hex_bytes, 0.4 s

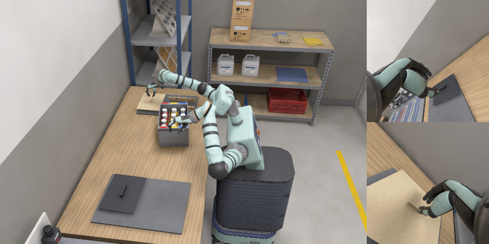R -251 1227 1978, -8 100 1, -98 -9 16, 17, tips 13 24 104, 17 54 106, 3 55 105. L -53 985 1248, -39 92 -3, 92 39 6, 33, tips 13 -16 105, 18 -62 105, 3 -62 105. Base. Camera 1307, -1 60 80, 100 1 0

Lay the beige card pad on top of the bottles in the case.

7FF7E6959800800800C7C800800800800800800800800800800800800800800800965800800800800800800800800800800800800
